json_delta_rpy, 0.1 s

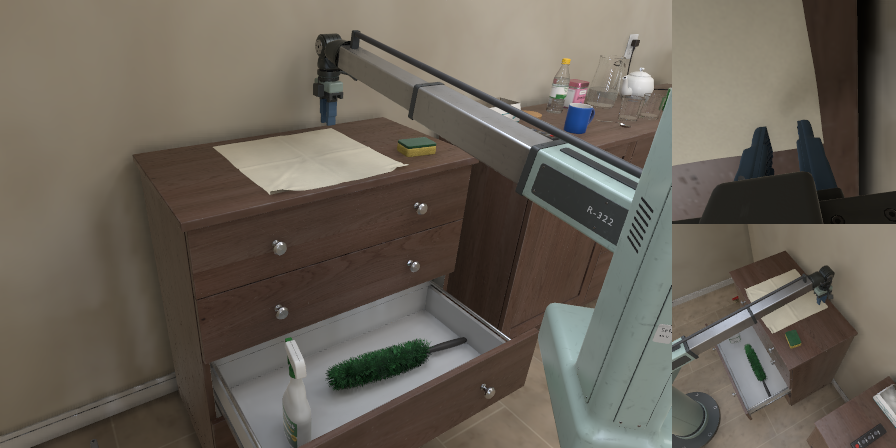R 850 781 942, 0 0 -100, 71 71 0, 25. Camera -583 432 1355, 86 19 -47, 23 -97 3

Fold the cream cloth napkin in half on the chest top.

{"arm": {"position": {"x": 3.6, "y": 3.8, "z": -3.6}}}
